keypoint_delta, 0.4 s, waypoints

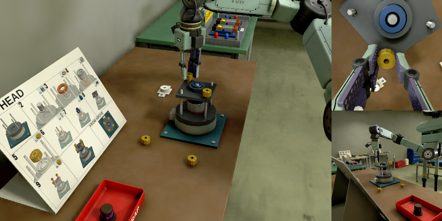R 71 458 927, 0 100 0, -83 0 -56, 26. Base. Camera 643, 0 55 84, 100 1 0

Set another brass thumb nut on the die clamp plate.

R500502500498499464504499535 B501500500
